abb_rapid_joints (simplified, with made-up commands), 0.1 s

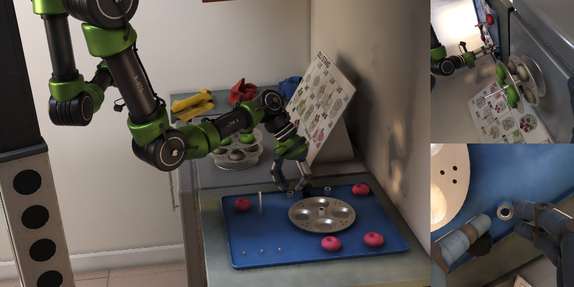R joints -14 10 85 -37 -81 -109, 552 -174 894, -1 0 -100, -56 83 0, 22, tips 0 -20 145, 12 19 147, -12 19 147. L joints 52 -9 107 34 -106 -136, 345 299 986, 18 -92 -35, 30 39 -87, 126, tips 0 75 145, 12 -74 147, -12 -74 147. Torso joints 747. Base. Camera -230 -1378 1704, 38 82 -42, 89 -45 -7
T_ROB_R: MoveAbsJ [-13.7,9.6,85.4,-37.4,-81.1,-109.3], v10, fine, tool0;
T_ROB_R: g_MoveTo 21.9;
T_ROB_R: Set_thumb [0.0,-20.0,145.3];
T_ROB_R: Set_index [11.5,19.2,146.7];
T_ROB_R: Set_middle [-11.5,18.9,146.6];
T_ROB_L: MoveAbsJ [51.6,-8.6,107.1,34.2,-105.7,-136.3], v10, fine, tool0;
T_ROB_L: g_MoveTo 126.1;
T_ROB_L: Set_thumb [0.0,75.2,145.4];
T_ROB_L: Set_index [11.5,-74.1,146.5];
T_ROB_L: Set_middle [-11.5,-74.1,146.5];
Set_torso [747.3];
Set_base [0.0,0.0,0.0];

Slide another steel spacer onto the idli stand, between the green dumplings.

T_ROB_R: MoveAbsJ [-13.9,9.4,84.3,-37.9,-80.1,-108.2], v50, fine, tool0;
T_ROB_R: g_MoveTo 21.8;
T_ROB_R: Set_thumb [0.0,-20.3,145.4];
T_ROB_R: Set_index [11.5,19.1,145.9];
T_ROB_R: Set_middle [-11.5,19.2,146.7];
